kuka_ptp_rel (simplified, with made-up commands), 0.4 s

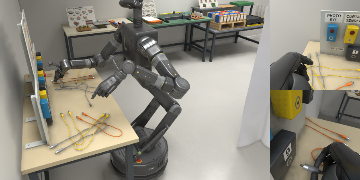R joints 37 16 -27 76 -16 -95 117, 591 -319 47, 45 -4 -89, -7 -100 1, 2, tips 17 34 106, 18 57 108, 6 45 63, -10 43 56, -22 42 50. L joints -23 60 37 136 61 -70 68, 371 353 237, 28 -48 -83, -87 -50 0, 72, tips 15 12 123, 15 -106 124, 6 -44 74, -10 -40 66, -21 -39 59. Torso joints 330. Base. Camera 607 1485 880, -32 -82 -48, -93 37 -2

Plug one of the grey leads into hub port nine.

R: PTP_REL {A1 1.44, A2 -0.53, A3 0.33, A4 -3.24, A5 0.00, A6 1.69, A7 0.14}
R: GRIP(0.0)
R: SET_thumb({thumb_x -1.2, thumb_y -1.9, thumb_z 1.0})
R: SET_index({index_x -1.0, index_y 2.0, index_z 1.1})
L: PTP_REL {A1 0.03, A2 0.04, A3 -0.06, A4 0.01, A5 -0.03, A6 0.00, A7 0.06}
L: GRIP(71.5)
